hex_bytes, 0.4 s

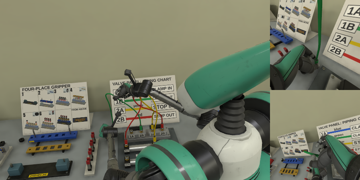R -142 516 962, -84 54 9, 10 0 99, 19, tips 17 23 107, 17 70 108, 7 44 75, -10 40 66, -21 39 59. L -180 781 1006, 32 76 56, 83 6 -56, 3, tips 15 -33 124, 16 -58 126, 6 -45 64, -10 -42 56, -22 -42 51. Base. Camera 1673, -3 45 89, 100 6 0

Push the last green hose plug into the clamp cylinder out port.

86E84D6328257CA7D8CE180080080080080080080080080080080080080080080083A81379D7F680180BFFF800800800800800800800800800800800800800800800800800800
